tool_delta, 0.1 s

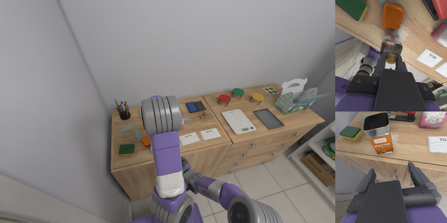R 26 811 358, -47 58 67, 82 0 58, 94. L -61 707 453, 0 100 0, 81 0 59, 30. Camera 850, 0 72 69, 100 0 0

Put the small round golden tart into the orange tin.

R500500500 L500497512500500502496
